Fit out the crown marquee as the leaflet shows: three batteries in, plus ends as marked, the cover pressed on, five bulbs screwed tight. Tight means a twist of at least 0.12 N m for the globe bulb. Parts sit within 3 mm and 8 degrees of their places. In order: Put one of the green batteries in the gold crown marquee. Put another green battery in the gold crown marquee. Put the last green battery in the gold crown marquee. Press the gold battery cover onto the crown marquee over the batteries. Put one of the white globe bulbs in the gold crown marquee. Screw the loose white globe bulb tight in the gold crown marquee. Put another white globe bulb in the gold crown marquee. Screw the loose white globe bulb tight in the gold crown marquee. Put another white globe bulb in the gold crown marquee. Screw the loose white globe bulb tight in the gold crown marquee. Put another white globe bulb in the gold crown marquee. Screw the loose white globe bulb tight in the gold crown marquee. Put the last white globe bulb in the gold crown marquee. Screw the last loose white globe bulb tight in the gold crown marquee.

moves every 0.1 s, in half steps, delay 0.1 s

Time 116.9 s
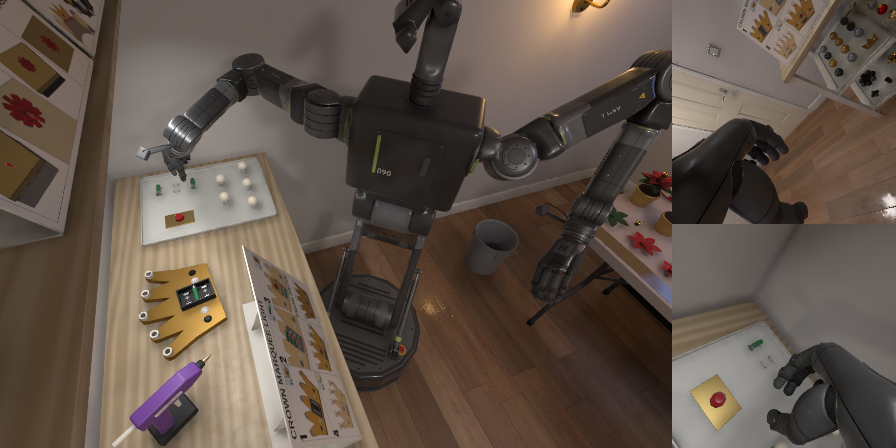C549 R390677455498600501447498585024t515528625i524566625m506566625r491540566l478539559e443619500 L646684362514589457585511551060t515491624i521416625m504416625r488415622l473416611e673572420

R481512559502598498500e465448462
R482512561502598498500e471452465
R482514561502598500500e471460461
R477518559502596500500e476486467
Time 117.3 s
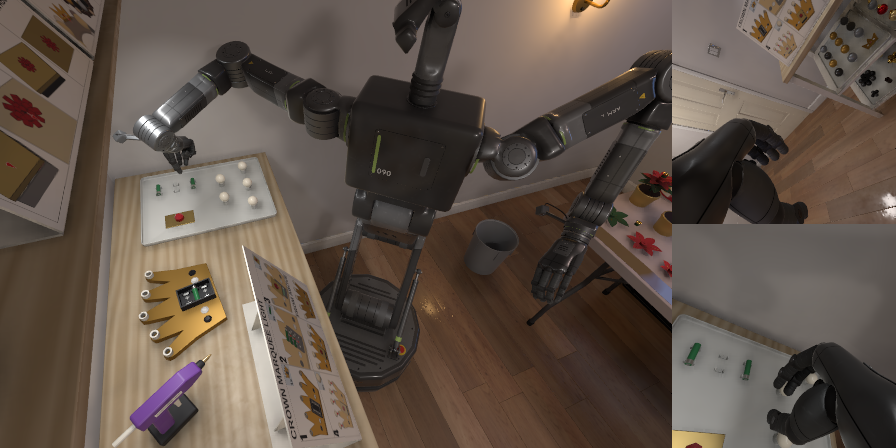C549 R386680468500600502515498599024t515528625i524566625m506566625r491540566l478539559e436609492 L646685362514589457585511551060t515491624i521416625m504416625r488415622l473416611e673572420

R477526559500596500500
R478536563500596500500
R481544561502588500500
R486548548502574500500
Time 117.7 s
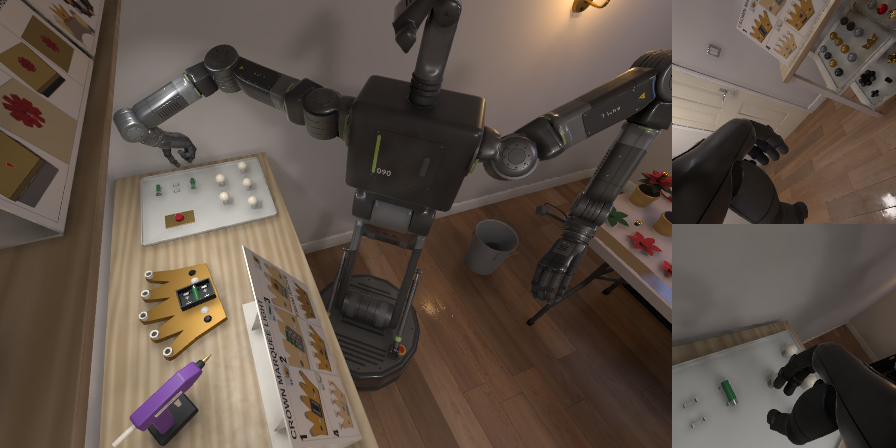C549 R382690482503600502578497563024t515528625i524566625m506566625r491540566l478539559e430612484 L646684362514589457585511551060t515491624i521416625m504416625r488415622l473416611e673572420

R491550539500566500500
R492548529500552500500
R492546519500530502500
R493544511500512502500
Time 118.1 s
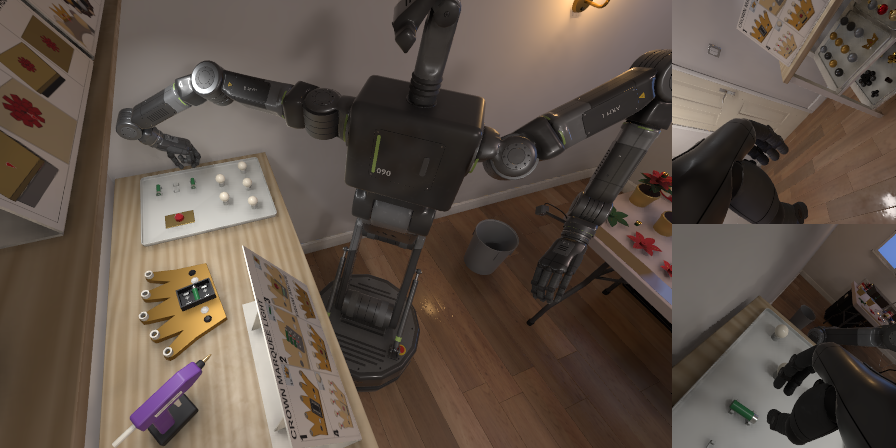C549 R380700488503600501593497535024t515528625i524566625m506566625r491540566l478539559e424617471 L646684362514589457585511551060t515491624i521416625m504416625r488415622l473416611e673572420

R497544508500508500500
R497540504
R498538498
R502534498500500502500
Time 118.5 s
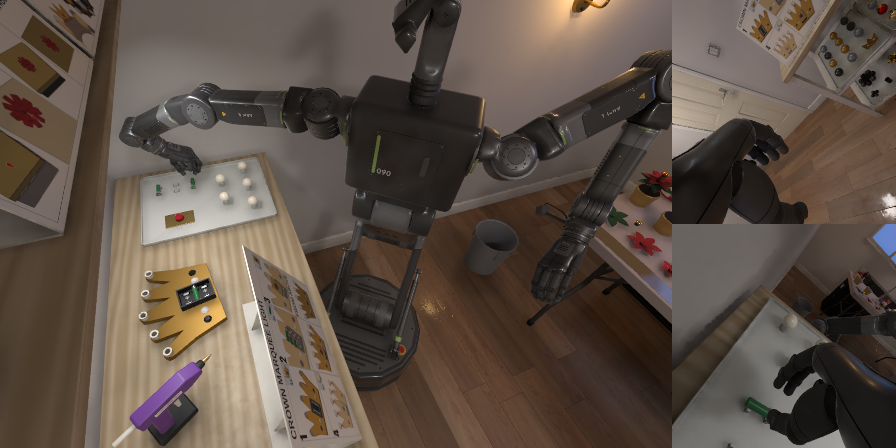C549 R379708489503600501594497533024t515528625i524566625m506566625r491540566l478539559e421627459 L646684362514589457585511551060t515491624i521416625m504416625r488415622l473416611e673572420

R502520500
R502506500
hold
hold
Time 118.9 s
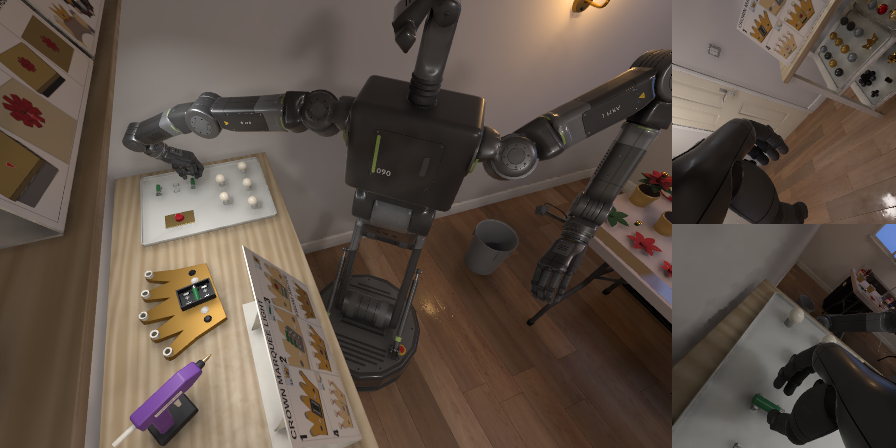C549 R380711490502600501594497533024t515528625i524566625m506566625r491540566l478539559e421630459 L646684362514589457585511551060t515491624i521416625m504416625r488415622l473416611e673572420

hold
hold
R502496498
R504494498
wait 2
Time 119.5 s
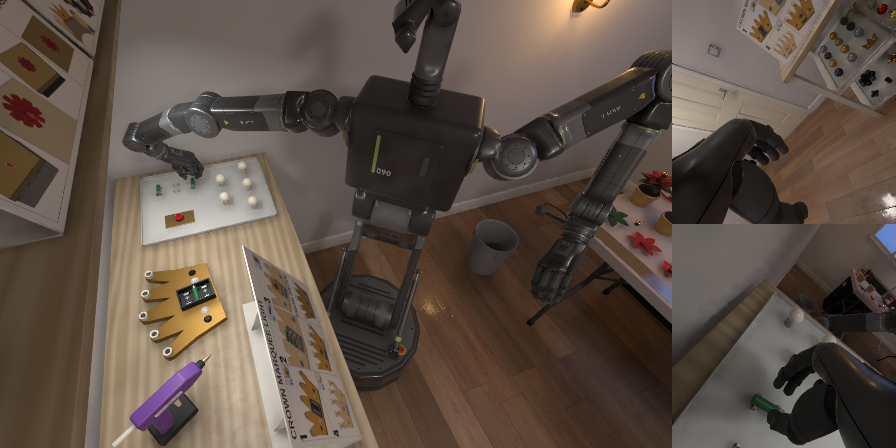C549 R380711489502600501594497533024t515528625i524566625m506566625r491540566l478539559e421629459 L646684362514589457585511551060t515491624i521416625m504416625r488415622l473416611e673572420

hold
R501492494500484498500
R503486492498466498500
R504482487496452499500
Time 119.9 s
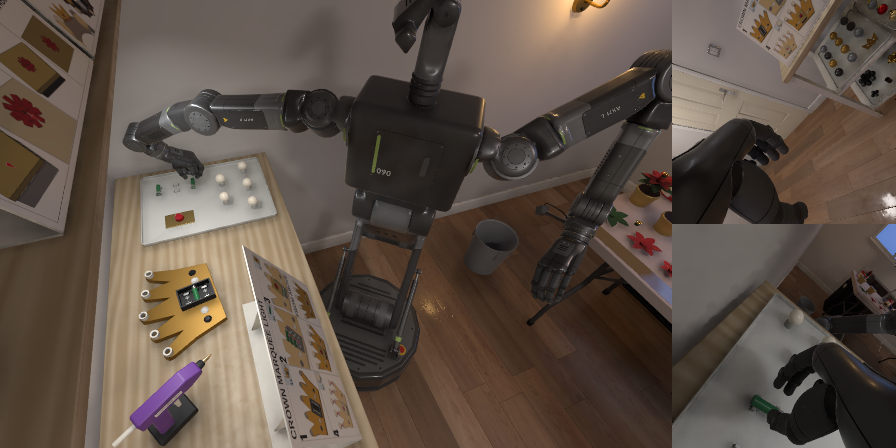C549 R380710489503600501592497540024t515528625i524566625m506566625r491540566l478539559e421623462 L646684362514589457585511551060t515491624i521416625m504416625r488415622l473416611e673572420

R504480483494436499500e516442566 Le498498502
R500476482494424499500e522446562
R494466481492408499500e526444565
R493464477490402497500e533450566
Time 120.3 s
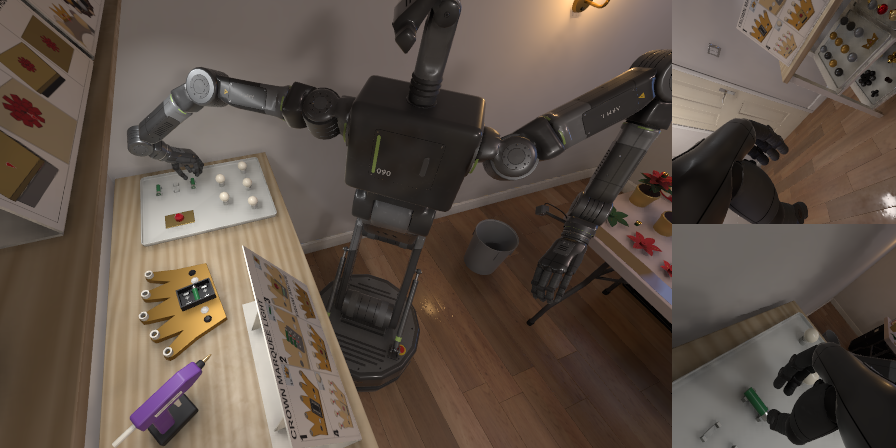C549 R380705486505600498556499583024t515528625i524566625m506566625r491540566l478539559e426611475 L646684362514589457585511551060t515491624i521416625m504416625r488415622l473416611e673572420

R498474482488406498500
R500478488483408496500
R499484494481410494500
R498490498477414493500
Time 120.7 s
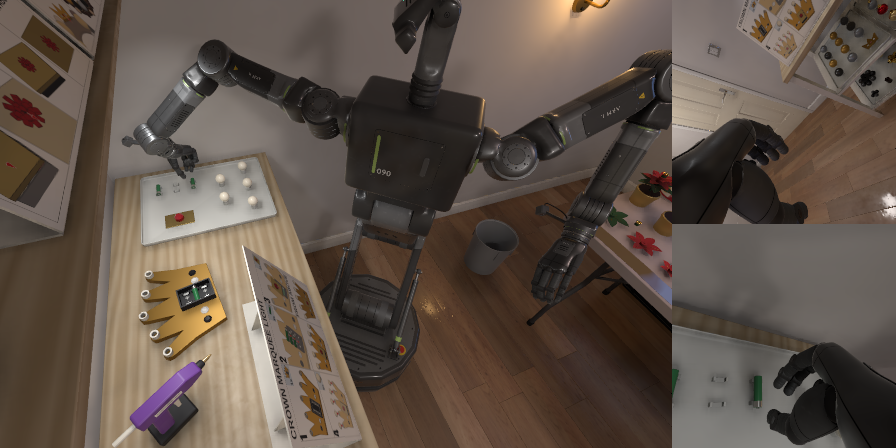C549 R379701484512599491493509599024t515528625i524566625m506566625r491540566l478539559e433603486 L646684362514589457585511551060t515491624i521416625m504416625r488415622l473416611e673572420

R496492501472420487500
R494492501468426484500
R494494501466430486500e534510544
R496496501466432490500
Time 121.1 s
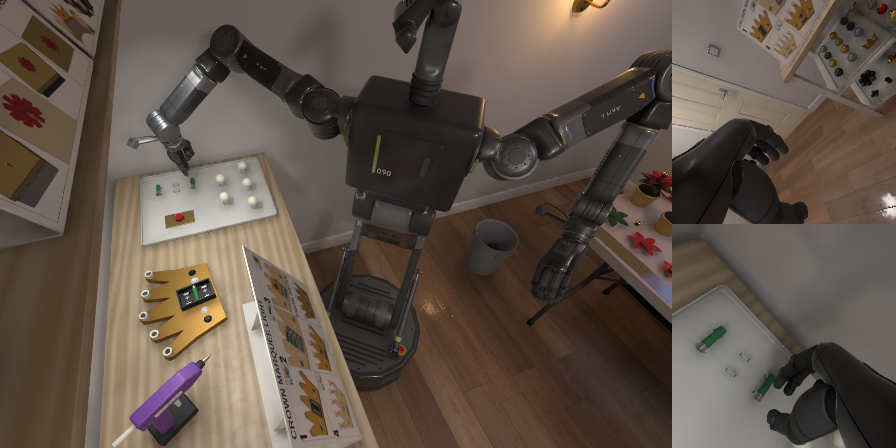C549 R379700483526595481449530581024t515528625i524566625m506566625r491540566l478539559e440601495 L646684362514589457585511551060t515491624i521416625m504416625r488415622l473416611e673572420

R498498500470432500500
R500500500473432511500
R502508502481432523500
R505516505488434530500
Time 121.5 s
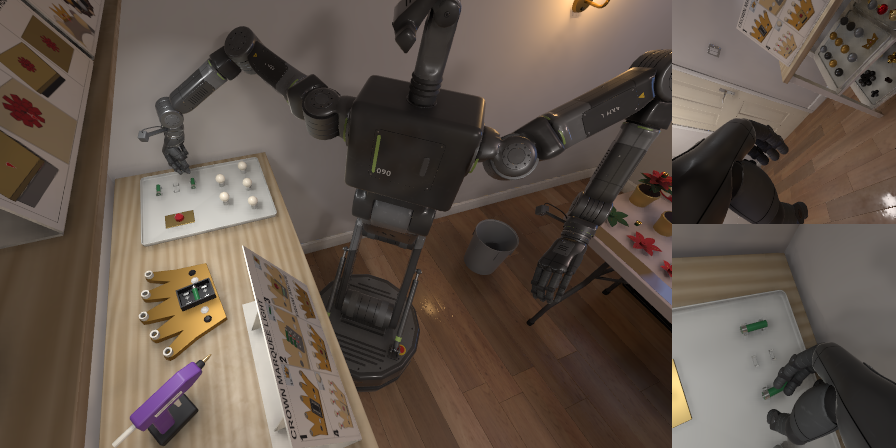C549 R378701484534591477418541540024t515528625i524566625m506566625r491540566l478539559e448606504 L646684362514589457585511551060t515491624i521416625m504416625r488415622l473416611e673572420

R505522509494436535500
R505526511501440536500
R507528511507444537500
R507528511510448535500
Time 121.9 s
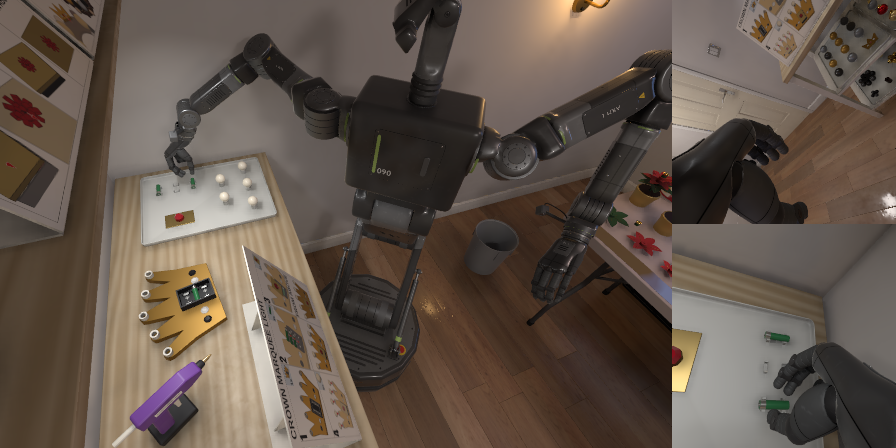C549 R378706486519597488402519497024t515528625i524566625m506566625r491540566l478539559e458614511 L646684362514589457585511551060t515491624i521416625m504416625r488415622l473416611e673572420

R507526509512454533500
R507522507511464527500
R504510503508480515500
hold
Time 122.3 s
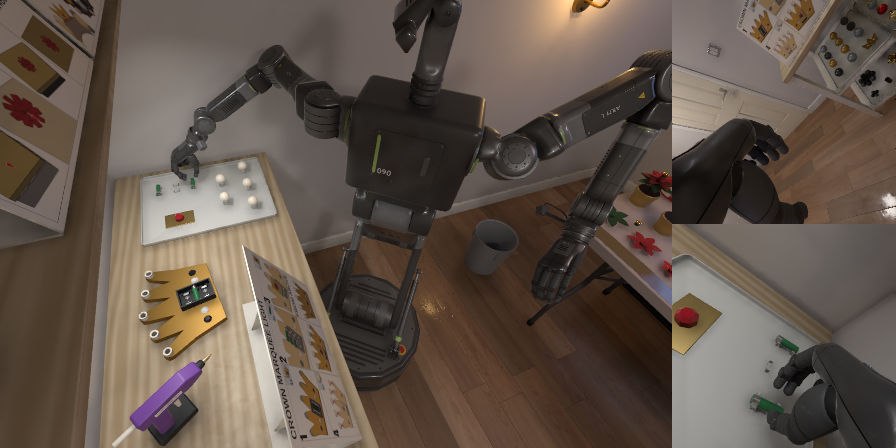C549 R379711489500600499405499468024t515528625i524566625m506566625r491540566l478539559e465622514 L646684362514589457585511551060t515491624i521416625m504416625r488415622l473416611e673572420

R501498496
R501498496500500500500
hold
hold
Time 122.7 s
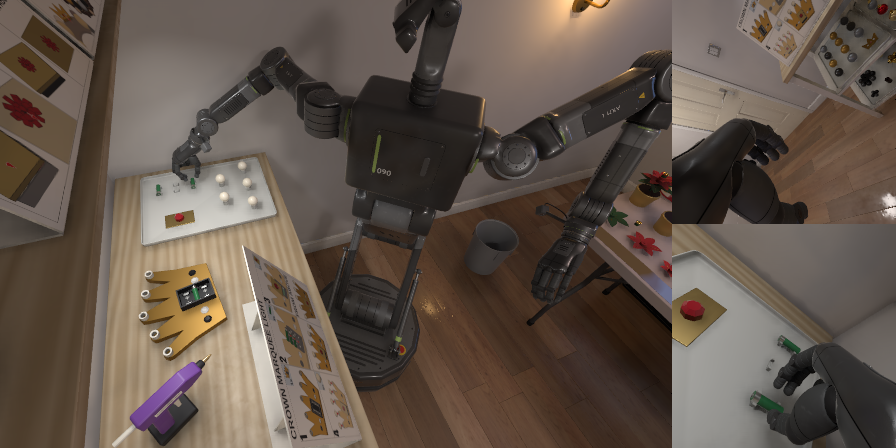C549 R379712489499600499406499467024t515528625i524566625m506566625r491540566l478539559e465622514 L646684362514589457585511551060t515491624i521416625m504416625r488415622l473416611e673572420

R500508498500500502500
R501518496
R501524496498498502500
R503524496
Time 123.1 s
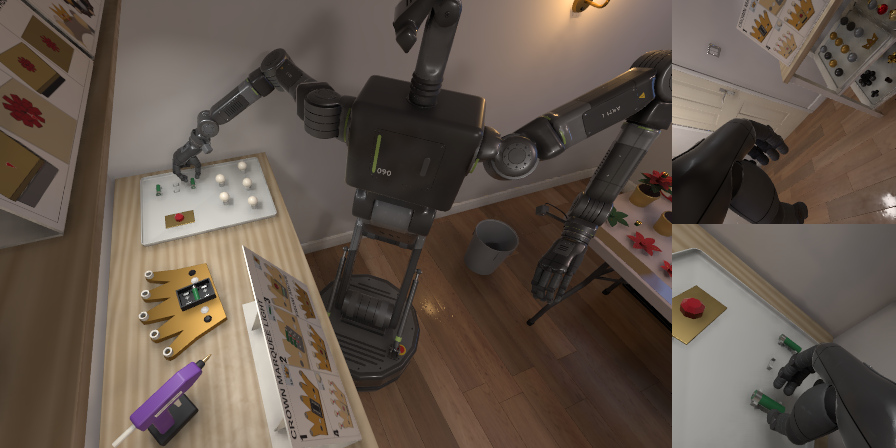C549 R379714489498600499406498467024t515528625i524566625m506566625r491540566l478539559e465625514 L646684362514589457585511551060t515491624i521416625m504416625r488415622l473416611e673572420

R504522498500500502500
R502516498
hold
hold
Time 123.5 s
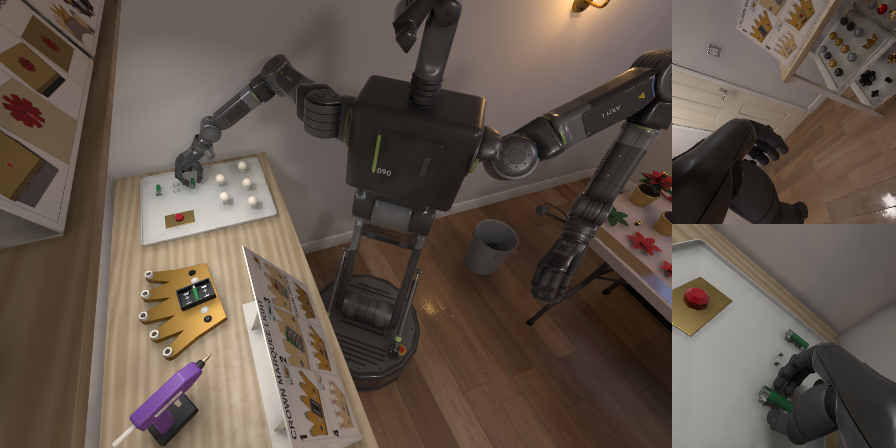C549 R379719489497600499406497467024t515528625i524566625m506566625r491540566l478539559e465627514 L646684362514589457585511551060t515491624i521416625m504416625r488415622l473416611e673572420

hold
R502500498
R502502498
hold
hold
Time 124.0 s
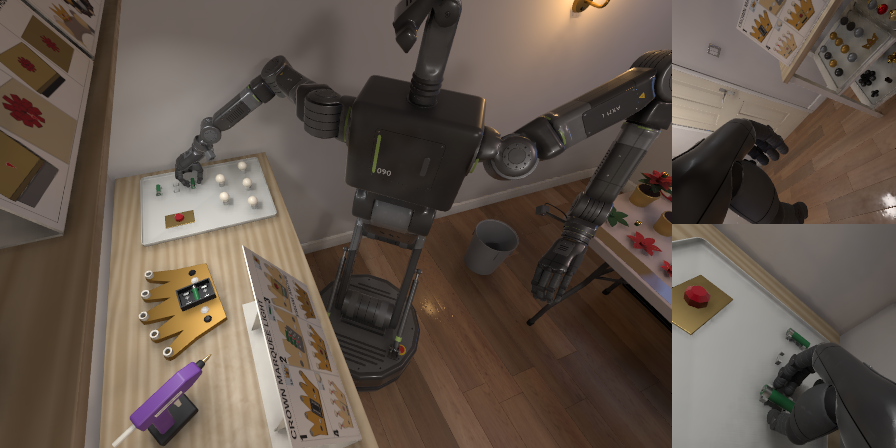C549 R379719489497600499406497467024t515528625i524566625m506566625r491540566l478539559e465628514 L646684362514589457585511551060t515491624i521416625m504416625r488415622l473416611e673572420

hold
Rt500506500i500495500m500495500
hold
Rt500506500i500495500m500495500
Rt500505500i500495500m500500499
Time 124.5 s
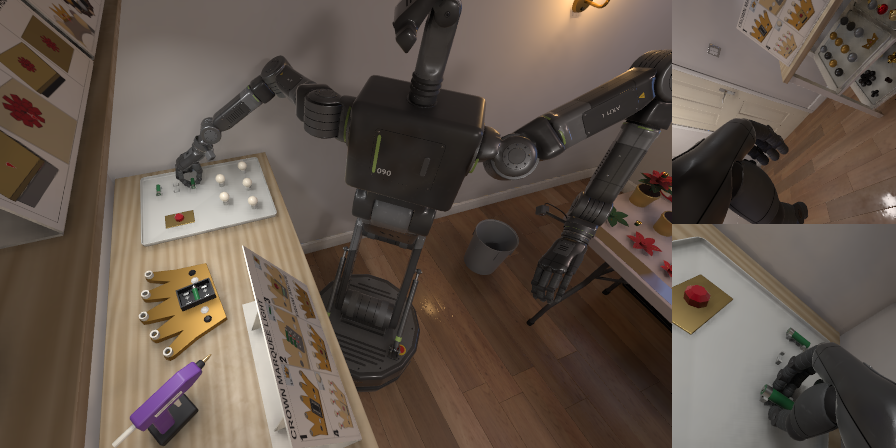C549 R379719489497600499406497466014t515534625i524562626m506563626r491540566l478539559e465628514 L646684362514589457585511551060t515491624i521416625m504416625r488415622l473416611e673572420

Rt500505500i500495500
R502498498t500501499i500499499m500498499
Rt500506498i499496499m500494499r500500499l501500499
Rt501511496i498494498m500492498r500500497l501500497
